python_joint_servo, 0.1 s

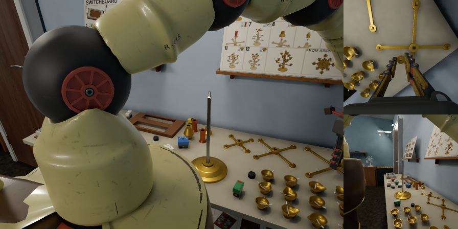R joints 46 64 19 49 0 47 97, 565 -551 63, 0 0 -100, 61 -80 0, 24. Torso joints 340. Base. Camera -201 -203 593, 85 28 -45, 29 -96 -5
arm.servo_j([0.801, 1.121, 0.328, 0.862, -0.001, 0.822, 1.691])
arm.gripper.move(0.024)
torso.move(0.340)
base.move(0.000, 0.000, 0.000)

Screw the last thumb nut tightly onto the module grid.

arm.servo_j([0.800, 1.117, 0.329, 0.865, -0.001, 0.823, 1.692])
arm.gripper.move(0.015)
